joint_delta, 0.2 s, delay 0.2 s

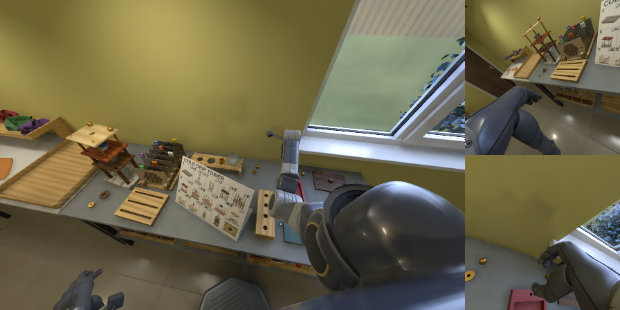R joints 29 41 15 58 -18 -61 15, 540 -575 227, 0 1 -100, 58 -82 0, 38, tips 15 20 124, 24 73 126, 6 74 125, -10 40 66, -21 40 59. L joints 69 -40 -16 134 21 -62 -48, 296 294 255, 13 4 -99, -95 -28 -13, 96, tips 15 12 123, 21 -106 124, 4 -106 125, -13 -107 122, -28 -104 102. Torso joints 758. Base. Head -26 46. Camera 105 -38 861, 63 -30 -72, -44 -90 0

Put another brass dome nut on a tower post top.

R497499499502497498503499t500500500i500500500r500500500l500500500 L502507500496501495502500t500500500 B446414491 E500500
